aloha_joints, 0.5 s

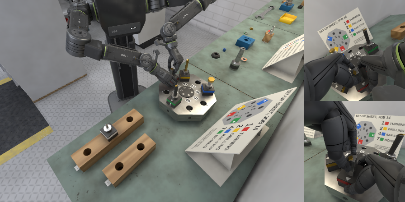R joints 92 13 -113 97 50 -25 101, 481 152 97, -25 53 -81, 91 42 0, 54, tips 12 6 104, 17 73 105, 3 73 105, -10 73 102, -23 68 92. L joints 119 47 -129 133 51 -68 125, 473 156 150, 10 -22 -97, -91 -41 0, 9, tips 13 -26 104, 12 -56 106, 5 -38 53, -9 -35 47, -18 -35 43. Torso joints 727. Base. Camera 1067 -194 720, -59 24 -77, 36 93 1
[2.084, 0.813, -2.250, 2.314, 0.897, -1.183, 2.186, 0.11, 0.013, -0.026, 0.104, 0.012, -0.056, 0.106, 0.005, -0.038, 0.053, -0.009, -0.035, 0.047, -0.018, -0.035, 0.043, 1.612, 0.230, -1.977, 1.685, 0.871, -0.430, 1.763, 0.67, 0.012, 0.006, 0.104, 0.017, 0.073, 0.105, 0.003, 0.073, 0.105, -0.010, 0.073, 0.102, -0.023, 0.068, 0.092, 0.727, 0.000, 0.000, 0.000]

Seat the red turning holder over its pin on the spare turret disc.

[2.171, 0.841, -2.209, 2.321, 1.022, -1.201, 2.105, 0.35, 0.013, -0.011, 0.104, 0.013, -0.069, 0.105, 0.005, -0.036, 0.058, -0.009, -0.034, 0.052, -0.018, -0.034, 0.046, 1.732, 0.264, -2.030, 1.722, 0.994, -0.376, 1.726, 0.98, 0.013, -0.006, 0.104, 0.017, 0.085, 0.105, 0.003, 0.087, 0.105, -0.010, 0.086, 0.102, -0.023, 0.083, 0.089, 0.727, 0.000, 0.000, 0.000]
